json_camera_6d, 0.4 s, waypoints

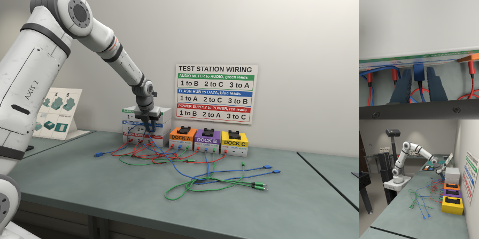R -138 45 892, 6 79 60, 97 9 -22, 23. Base. Camera 324, 4 -98 -20
{"arm": {"position": [-0.138, 0.045, 0.892], "rotation": [0.225, -0.601, 0.767, 0.972, 0.088, -0.217], "gripper": 0.023}, "base": [0.000, 0.000, 0.000]}

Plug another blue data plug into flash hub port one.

{"arm": {"position": [-0.139, 0.042, 0.890], "rotation": [0.227, -0.600, 0.767, 0.972, 0.088, -0.219], "gripper": 0.026}, "base": [0.000, 0.000, 0.000]}
